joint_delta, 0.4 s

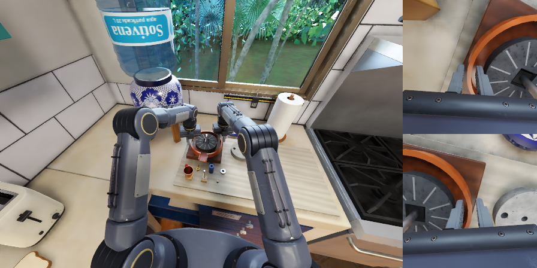R joints -25 68 -23 46 2 73 2, 636 -43 74, 0 0 -100, 23 -97 0, 21. L joints -11 53 -4 68 -19 64 32, 594 134 74, 0 0 -100, 24 -97 0, 20. Torso joints 577. Base. Camera 56 10 694, 70 8 -71, 12 -99 0

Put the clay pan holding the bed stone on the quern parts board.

R501503501502500494500500 L501505499502499492502500
